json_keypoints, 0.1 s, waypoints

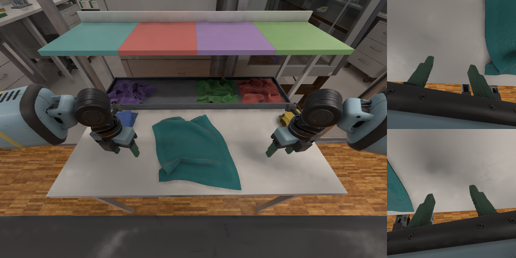R 420 -304 898, 0 -1 -100, 17 -99 1, 65. L 422 238 897, -1 1 -100, -17 -98 0, 65. Base. Head 0 52. Camera 180 1 1332, 62 0 -78, 0 -100 0
{"right": {"points": [420.6, -302.8, 1017.9, 413.2, -261.5, 897.7, 427.4, -345.5, 898.1]}, "left": {"points": [422.8, 236.9, 1017.2, 414.2, 195.9, 897.1, 429.0, 279.2, 897.4]}, "base": [0.0, 0.0, 0.000], "head": [-0.001, 0.900]}

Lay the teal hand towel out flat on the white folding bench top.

{"right": {"points": [419.4, -302.8, 1019.4, 412.3, -261.8, 899.0, 425.5, -346.0, 899.8]}, "left": {"points": [420.9, 235.4, 1017.9, 413.4, 195.0, 897.5, 427.3, 278.5, 898.4]}, "base": [-23.0, -8.7, 0.000], "head": [-0.001, 0.898]}
